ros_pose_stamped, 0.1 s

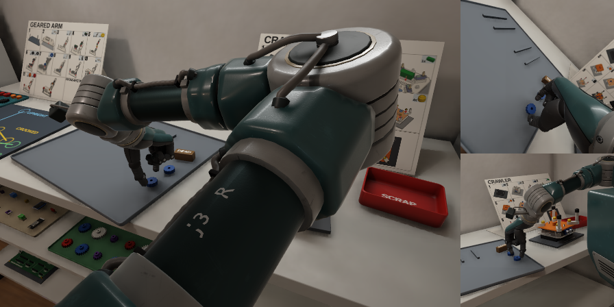R 398 225 35, 0 1 -100, 89 46 1, 21, tips 15 22 124, 15 72 125, 6 43 74, -10 40 66, -22 39 60. Camera 171 -230 377, 62 59 -53, 68 -73 -1
pose: {position: {x: 0.3984, y: 0.2251, z: 0.0352}, orientation: {x: 0.519, y: 0.854, z: 0.003, w: 0.000}}
gripper: {position: 0.0209}
thumb: {thumb_x: 0.0150, thumb_y: 0.0217, thumb_z: 0.1244}
index: {index_x: 0.0154, index_y: 0.0718, index_z: 0.1252}
middle: {middle_x: 0.0060, middle_y: 0.0432, middle_z: 0.0745}
ring: {ring_x: -0.0096, ring_y: 0.0401, ring_z: 0.0662}
little: {little_x: -0.0216, little_y: 0.0393, little_z: 0.0596}

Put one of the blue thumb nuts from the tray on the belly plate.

pose: {position: {x: 0.3981, y: 0.2254, z: 0.0220}, orientation: {x: 0.519, y: 0.854, z: 0.003, w: 0.000}}
gripper: {position: 0.0206}
thumb: {thumb_x: 0.0145, thumb_y: 0.0215, thumb_z: 0.1241}
index: {index_x: 0.0153, index_y: 0.0719, index_z: 0.1252}
middle: {middle_x: 0.0060, middle_y: 0.0432, middle_z: 0.0746}
ring: {ring_x: -0.0096, ring_y: 0.0408, ring_z: 0.0658}
little: {little_x: -0.0214, little_y: 0.0394, little_z: 0.0596}
